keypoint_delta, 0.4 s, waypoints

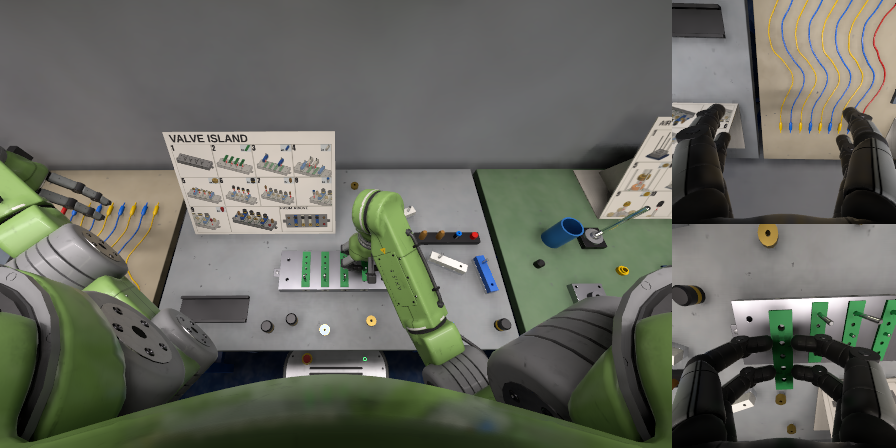R 75 673 245, 0 100 0, -100 0 0, 17, tips 19 -18 130, 18 15 130, -18 15 130, -18 -17 130. L -573 506 305, 0 100 0, -100 0 0, 126, tips 18 74 147, 18 -74 147, -18 -74 147, -18 74 147. Base. Head 0 62. Camera 758, 0 88 47, 100 0 0

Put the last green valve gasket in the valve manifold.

R499507500486499502515499503t500501499i500496498m500495498r500505498 L500500500 B500500500 E500500
